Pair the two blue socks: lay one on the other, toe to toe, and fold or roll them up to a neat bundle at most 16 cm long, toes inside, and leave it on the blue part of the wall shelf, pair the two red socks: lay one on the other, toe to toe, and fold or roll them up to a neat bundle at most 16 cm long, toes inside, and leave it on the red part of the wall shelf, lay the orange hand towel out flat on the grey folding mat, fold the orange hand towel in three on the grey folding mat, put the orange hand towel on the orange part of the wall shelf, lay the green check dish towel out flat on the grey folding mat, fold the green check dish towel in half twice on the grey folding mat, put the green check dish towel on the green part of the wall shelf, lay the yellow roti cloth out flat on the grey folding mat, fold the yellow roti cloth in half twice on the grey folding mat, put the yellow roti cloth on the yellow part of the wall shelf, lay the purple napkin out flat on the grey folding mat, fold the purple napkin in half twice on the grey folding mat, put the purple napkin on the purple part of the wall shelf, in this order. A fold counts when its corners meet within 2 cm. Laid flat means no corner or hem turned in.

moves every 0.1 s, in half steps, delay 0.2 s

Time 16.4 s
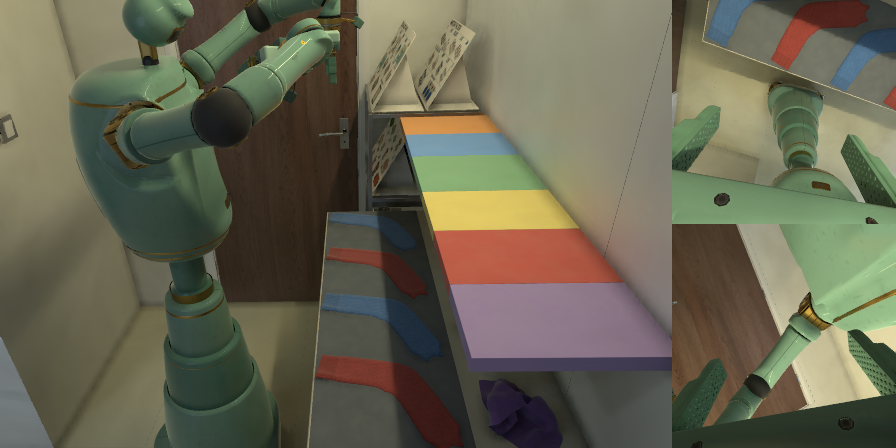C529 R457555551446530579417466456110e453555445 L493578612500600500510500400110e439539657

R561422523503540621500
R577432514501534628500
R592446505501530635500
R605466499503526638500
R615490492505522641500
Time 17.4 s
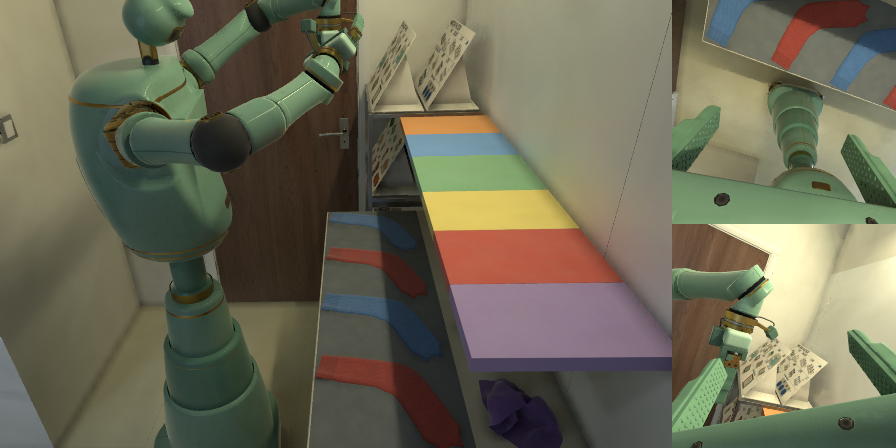C529 R509547554534482592591481463110e452563441 L493578612500600500510500400110e439539657

R548620502484526598500
R531616502474524577500
R514608499467520561500e519496523
R500598497462518547500e520498525
R493588493460516536500e520496528
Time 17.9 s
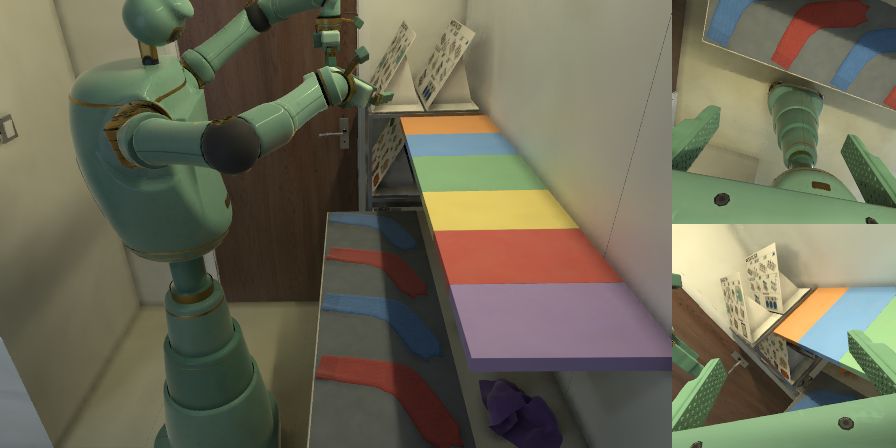C529 R518575554549529582573538443110e457565445 L493578612500600500510500400110e439539657

R487578489461512531500e520494528
R484568484461510528500e517492527
R482560478460510524500e517494527
R480554475462508520500e516498526
R478542476466506517500e515496524
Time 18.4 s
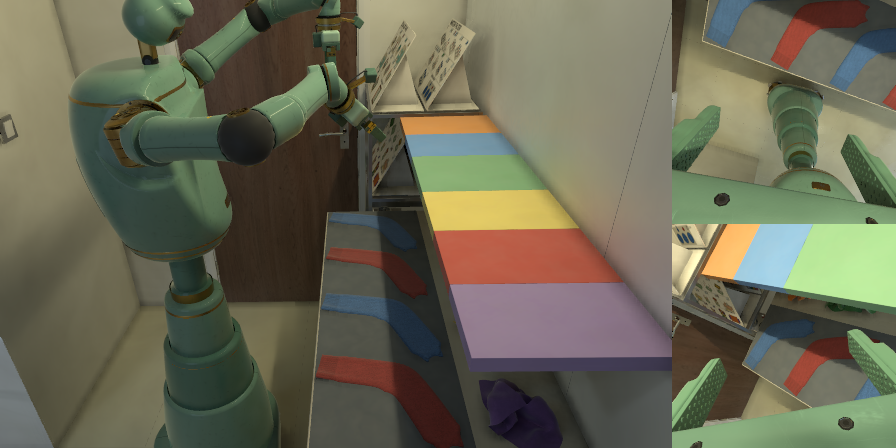C529 R514598550542572555553530420110e462565452 L493578612500600500510500400110e439540657

R480538475467504516500
R481528477469504512500e511494522
R484522477473504510500
R485518479476502507500e509500516
R486512481477500506500
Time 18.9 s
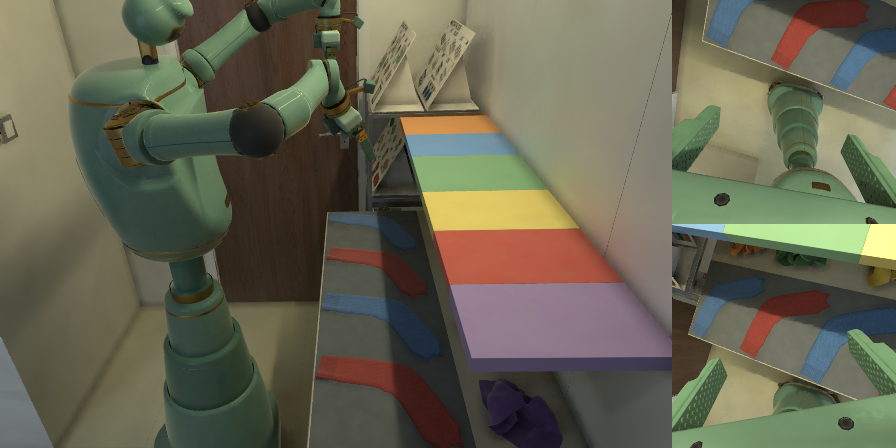C529 R509606544535588532547514413110e465563458 L493578612500600500510500400110e439540657

R488510484482500506500e508500514
R492506486486502505500
R493504490490502503500e504500509
R495502494491500501500
R497502495
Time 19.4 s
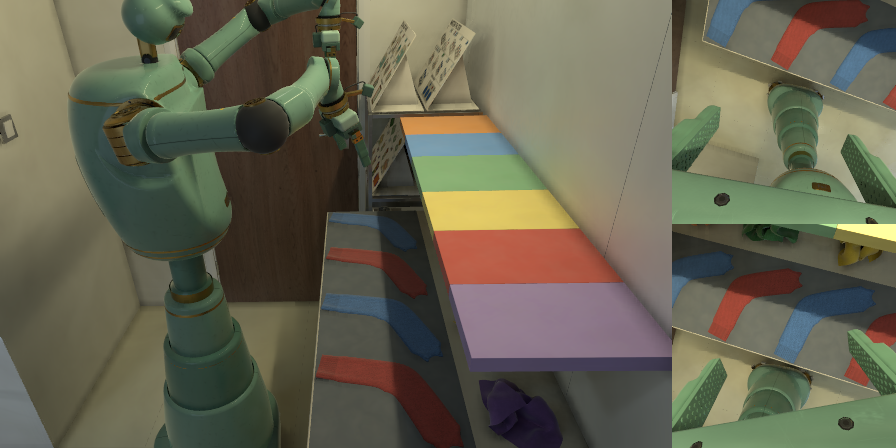C529 R507609539531593518545502411110e466563461 L493578612500600499510499400110e439539657

R499500498498500501500
hold
hold
L480518490500504500491
L463540480500508500479
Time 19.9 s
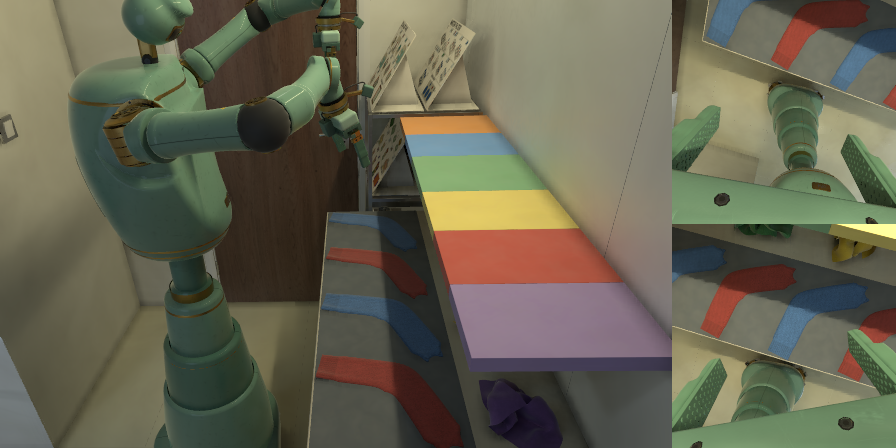C529 R507609539530594515546500411110e467563462 L493578612500600500510500400110e439539657

L457550474500510500500
L456554473500510500487
L455560468500510500500
L456564465498510501488
L453562465498512501500
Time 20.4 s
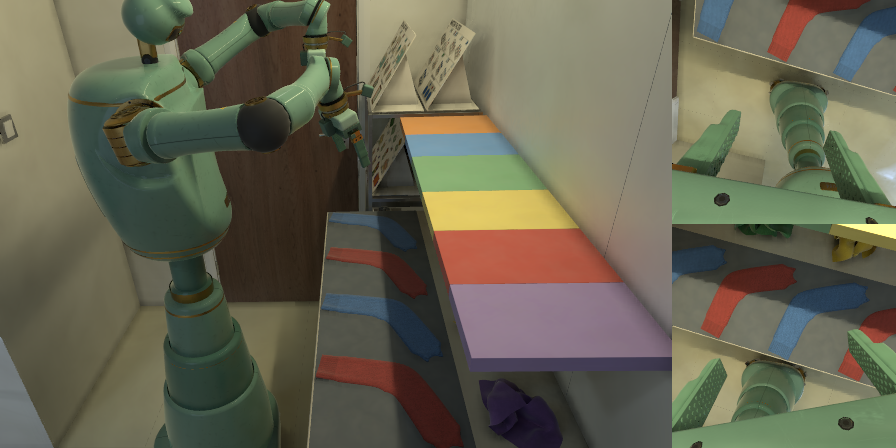C529 R507609539530594516546500411110e467563462 L482592605501600500501500400076e439545662

L452556468500512500491
L456552473500510500500
L462544478498508501500
L476526488
hold
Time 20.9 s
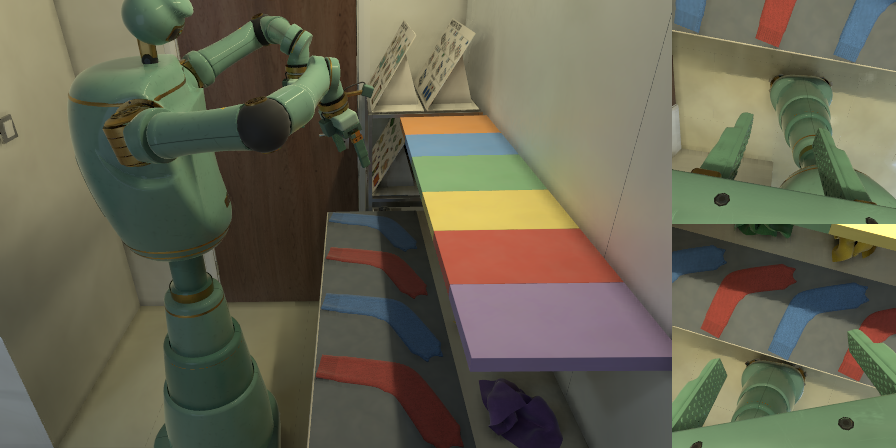C529 R507609539530594516545500411110e467563462 L470608597501600500491500400055e441551663

hold
hold
B501502500
B502508499
B505517497
L499500506 B508526496
